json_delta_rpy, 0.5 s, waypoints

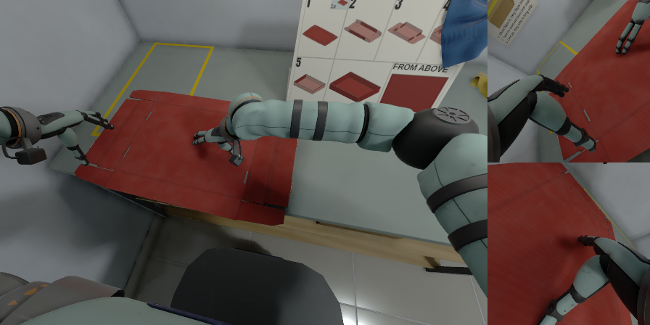R 449 164 775, 0 -2 -100, 23 97 -2, 81, tips 14 -32 89, 22 118 85, 4 125 87. L 356 410 900, 0 0 -100, -100 0 0, 81, tips 13 10 103, 18 -89 104, 3 -89 105. Base. Head 12 48. Camera 196 18 1237, 44 14 -89, 20 -98 -5

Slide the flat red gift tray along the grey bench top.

{"right": {"position": {"x": 0.4, "y": -12.2, "z": -4.0}, "rotation": {"roll": -0.6, "pitch": 0.4, "yaw": 0.1}, "grip": 0.99, "thumb": {"thumb_x": -1.7, "thumb_y": 0.9, "thumb_z": 0.5}, "index": {"index_x": -0.4, "index_y": 0.5, "index_z": -1.0}, "middle": {"middle_x": -3.0, "middle_y": -0.8, "middle_z": -1.3}}, "left": {"position": {"x": 0.5, "y": 0.6, "z": -0.7}, "rotation": {"roll": 0.1, "pitch": -0.2, "yaw": 0.0}}, "base": {"forward": 0.0, "left": -0.1, "turn_left": 0.0}, "head": {"pan": -0.2, "tilt": 0.0}}
